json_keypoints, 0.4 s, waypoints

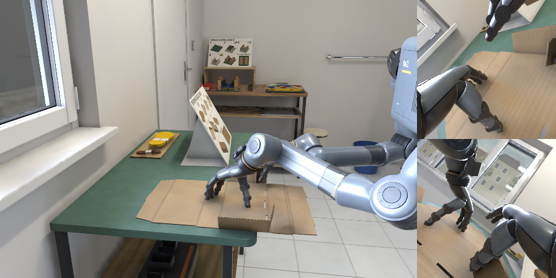R 540 -108 75, 68 21 -70, 67 20 71, 96, tips 18 -13 122, 29 106 123, 6 107 124, -18 107 121. L 595 2 16, 4 -1 -100, -91 41 -4, 96, tips 17 13 121, 29 -106 123, 6 -107 125, -18 -107 121. Base. Camera 514 919 489, 15 -94 -29, -99 -16 -1
{"right": {"points": [458.9, -133.6, 159.0, 501.2, -120.0, 33.3, 579.5, -96.7, 115.8], "thumb": [17.8, -12.7, 122.0], "index": [29.0, 105.6, 123.2], "middle": [5.6, 107.0, 124.5], "ring": [-18.0, 106.9, 121.1]}, "left": {"points": [591.2, 3.2, 136.2, 542.8, 25.9, 14.2, 648.2, -22.1, 18.4], "thumb": [17.0, 12.8, 121.2], "index": [29.1, -106.2, 123.4], "middle": [5.6, -107.1, 124.7], "ring": [-18.0, -107.0, 121.0]}, "base": [0.0, 0.0, 0.000]}

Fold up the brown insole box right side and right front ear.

{"right": {"points": [471.1, -140.1, 154.8, 514.4, -132.3, 29.0, 595.2, -119.1, 111.2], "thumb": [17.4, -12.0, 122.3], "index": [29.1, 105.9, 123.5], "ring": [-18.0, 106.8, 121.1]}, "left": {"points": [591.4, 4.5, 125.8, 545.9, 25.4, 4.0, 644.6, -19.3, 7.8], "thumb": [17.5, 7.8, 122.3], "index": [29.1, -106.0, 123.5], "middle": [5.6, -101.0, 125.4]}}
